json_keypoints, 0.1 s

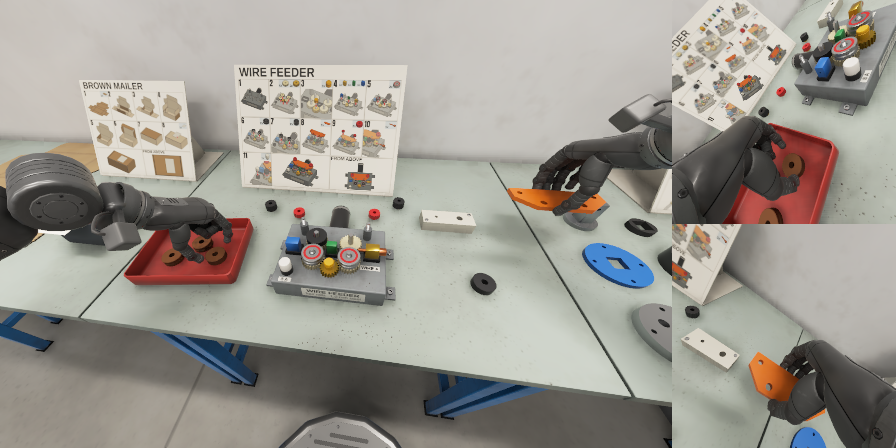R 545 -321 119, -1 9 -100, 100 5 0, 47, tips 16 16 124, 21 78 125, 4 78 125, -13 77 122, -27 74 109. L 418 302 40, 0 0 -100, -86 51 0, 28, tips 15 -17 124, 14 -77 125, 6 -44 74, -10 -40 66, -21 -39 60. Base. Head 8 35. Camera 170 12 393, 69 11 -72, 14 -99 -3
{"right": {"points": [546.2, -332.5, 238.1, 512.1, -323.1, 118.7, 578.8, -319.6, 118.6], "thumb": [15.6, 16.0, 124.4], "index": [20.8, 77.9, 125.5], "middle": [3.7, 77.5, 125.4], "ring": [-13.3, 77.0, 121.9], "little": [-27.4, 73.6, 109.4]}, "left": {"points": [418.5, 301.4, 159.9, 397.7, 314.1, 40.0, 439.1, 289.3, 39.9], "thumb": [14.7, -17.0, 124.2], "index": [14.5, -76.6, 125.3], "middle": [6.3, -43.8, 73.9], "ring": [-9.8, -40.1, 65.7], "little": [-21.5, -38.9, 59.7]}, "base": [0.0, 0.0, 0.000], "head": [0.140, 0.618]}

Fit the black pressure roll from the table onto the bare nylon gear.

{"right": {"points": [545.9, -332.8, 238.6, 519.4, -322.9, 119.2, 571.1, -320.2, 119.2], "thumb": [16.3, 36.9, 120.4], "index": [21.1, 66.6, 123.5], "middle": [4.0, 70.5, 123.9], "ring": [-12.5, 74.5, 121.0], "little": [-27.3, 73.5, 109.3]}, "left": {"points": [419.0, 276.7, 197.6, 397.5, 291.0, 77.7, 440.1, 262.9, 77.6], "thumb": [14.7, -15.0, 124.2], "index": [14.5, -78.6, 125.3], "middle": [6.3, -43.7, 73.3], "ring": [-9.8, -40.1, 65.5], "little": [-21.4, -39.1, 59.0]}, "base": [-0.1, 0.1, 0.000]}
